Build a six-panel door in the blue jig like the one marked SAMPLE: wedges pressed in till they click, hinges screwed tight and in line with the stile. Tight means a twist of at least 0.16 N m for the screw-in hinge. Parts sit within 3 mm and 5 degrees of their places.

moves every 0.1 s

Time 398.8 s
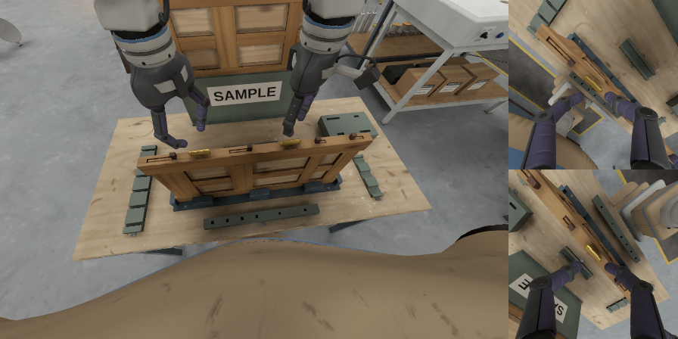C561 R524566316500600500446500416035t500474646i500525647e576483294 L470566308500600500556500583033t500525646i500476646e427478269

done
